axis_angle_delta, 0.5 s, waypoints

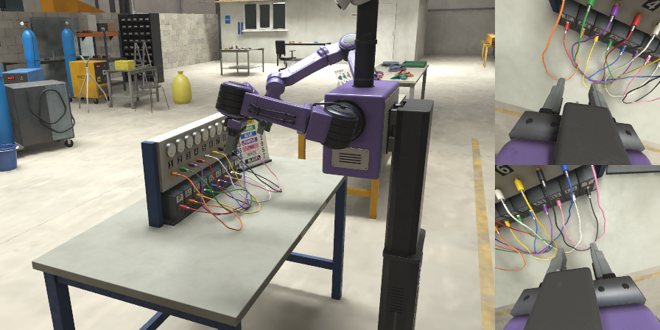R 522 -320 287, 29 -4 -96, -15 -99 0, 48. L 521 -2 286, 29 5 -96, 15 -99 0, 48. Base. Camera -212 1411 729, 41 -86 -30, -91 -42 -2

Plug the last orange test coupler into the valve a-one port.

done
